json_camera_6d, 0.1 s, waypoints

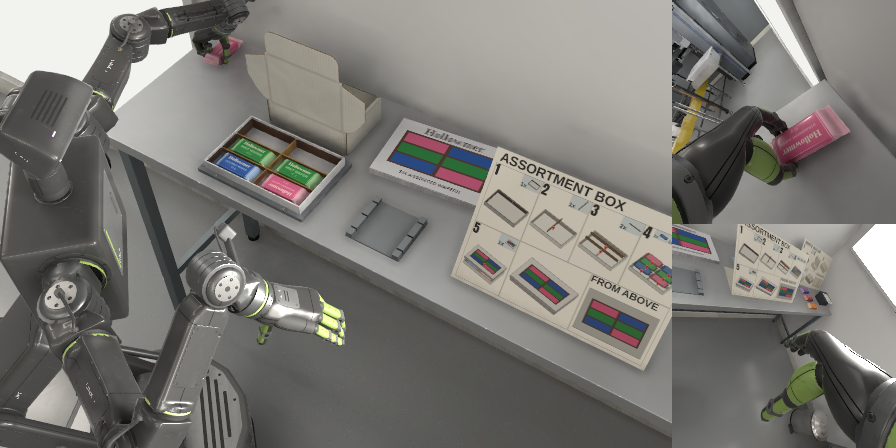R -58 171 1206, 3 64 76, 98 -17 10, 96, tips 15 -12 123, 21 106 124, 4 106 125, -13 107 122, -28 104 102. L -333 -466 2116, 4 64 77, 86 36 -35, 43, tips 15 -17 124, 24 -75 125, 7 -75 125, -10 -40 62, -21 -40 56. Base. Camera 1329, -3 -64 -76
{"right": {"position": [-0.058, 0.171, 1.206], "rotation": [-0.194, -0.746, 0.637, 0.981, -0.168, 0.102], "gripper": 0.096, "thumb": [0.015, -0.012, 0.123], "index": [0.021, 0.106, 0.124], "middle": [0.004, 0.106, 0.125], "ring": [-0.013, 0.107, 0.122], "little": [-0.028, 0.104, 0.102]}, "left": {"position": [-0.333, -0.466, 2.116], "rotation": [0.505, -0.675, 0.538, 0.862, 0.365, -0.351], "gripper": 0.043, "thumb": [0.015, -0.017, 0.124], "index": [0.024, -0.075, 0.125], "middle": [0.007, -0.075, 0.125], "ring": [-0.010, -0.040, 0.062], "little": [-0.021, -0.040, 0.056]}, "base": [0.000, 0.000, 0.000]}

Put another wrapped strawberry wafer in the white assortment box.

{"right": {"position": [-0.058, 0.171, 1.206], "rotation": [-0.194, -0.747, 0.636, 0.981, -0.168, 0.101], "gripper": 0.096, "thumb": [0.015, -0.012, 0.123], "index": [0.021, 0.106, 0.124], "middle": [0.004, 0.106, 0.125], "ring": [-0.013, 0.107, 0.122], "little": [-0.028, 0.104, 0.102]}, "left": {"position": [-0.343, -0.486, 2.089], "rotation": [0.507, -0.674, 0.537, 0.861, 0.367, -0.351], "gripper": 0.029, "thumb": [0.017, -0.049, 0.115], "index": [0.022, -0.059, 0.121], "middle": [0.006, -0.059, 0.120], "ring": [-0.010, -0.040, 0.059], "little": [-0.021, -0.040, 0.054]}, "base": [0.000, 0.000, 0.000]}
